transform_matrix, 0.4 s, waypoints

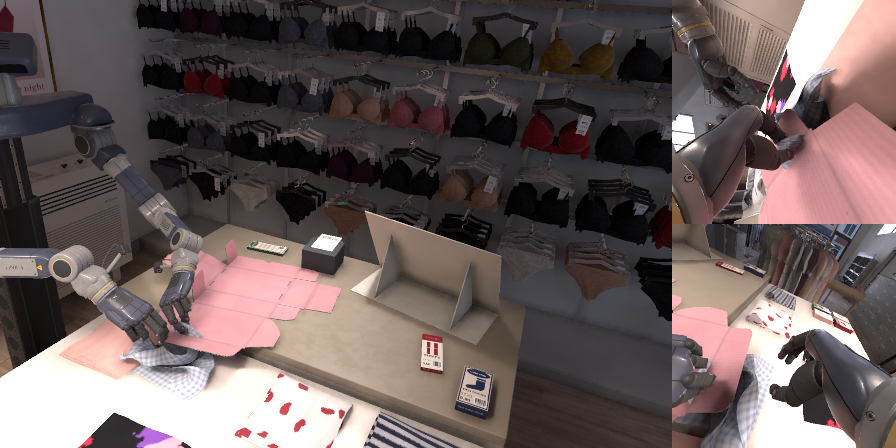R 714 -170 105, 18 27 -95, 98 -3 18, 41, tips 15 19 124, 24 75 125, 6 75 125, -10 40 66, -21 39 59. L 679 -43 31, 51 -12 -85, -12 97 -21, 0, tips 14 -37 125, 19 -53 126, 7 -52 126, -10 -43 56, -22 -42 51. Base. Camera 1460 -783 820, -40 82 -41, 88 46 7
right matrix: -0.020 0.984 0.177 0.714 0.962 -0.029 0.270 -0.170 0.271 0.175 -0.947 0.105; gripper: 0.041; thumb: 0.015 0.019 0.124; index: 0.024 0.075 0.125; middle: 0.006 0.075 0.125; ring: -0.010 0.040 0.066; little: -0.021 0.039 0.059
left matrix: -0.850 -0.124 0.512 0.679 -0.212 0.970 -0.116 -0.043 -0.482 -0.207 -0.851 0.031; gripper: 0.000; thumb: 0.014 -0.037 0.125; index: 0.019 -0.053 0.126; middle: 0.007 -0.052 0.126; ring: -0.010 -0.043 0.056; little: -0.022 -0.042 0.051
base: 0.000 0.000 0.000

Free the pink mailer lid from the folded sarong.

right matrix: -0.020 0.984 0.177 0.714 0.963 -0.029 0.269 -0.170 0.270 0.176 -0.947 0.105; thumb: 0.015 0.018 0.125; index: 0.024 0.076 0.126; little: -0.021 0.039 0.060
left matrix: -0.851 -0.125 0.510 0.679 -0.213 0.970 -0.118 -0.044 -0.480 -0.209 -0.852 0.032; gripper: 0.034; thumb: 0.015 -0.021 0.124; index: 0.023 -0.072 0.125; middle: 0.007 -0.072 0.126; ring: -0.010 -0.042 0.062; little: -0.022 -0.040 0.056
